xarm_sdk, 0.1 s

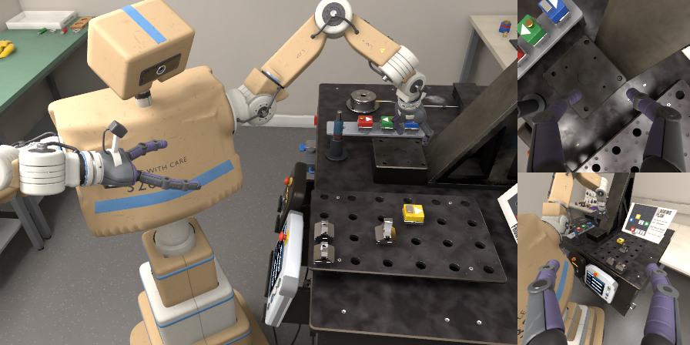R 287 -5 1324, -13 92 -37, 99 12 -6, 126, tips 0 -74 146, 0 74 147. L 162 732 1072, -11 36 -93, 96 29 0, 67, tips 0 42 146, 0 -41 147. Base. Camera 974 -134 1827, -72 32 -62, 43 90 -5
right.set_servo_cartesian([287.2, -4.7, 1324.5, -170.8, -68.3, 88.2])
right.set_gripper_position(850)
right.move_thumb(0.0, -74.4, 146.1)
right.move_index(0.0, 73.7, 146.7)
left.set_servo_cartesian([162.1, 732.4, 1071.8, -179.7, -21.8, 106.5])
left.set_gripper_position(449)
left.move_thumb(0.0, 42.0, 145.8)
left.move_index(0.0, -41.3, 146.9)
base.move(0.0, 0.0, 0.0)

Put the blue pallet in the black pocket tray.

right.set_servo_cartesian([286.3, -3.6, 1324.4, -170.6, -68.2, 88.0])
left.set_servo_cartesian([161.3, 733.1, 1071.2, -179.7, -21.8, 106.5])
left.move_index(0.0, -42.1, 146.8)
base.move(-46.4, 10.9, 2.7)
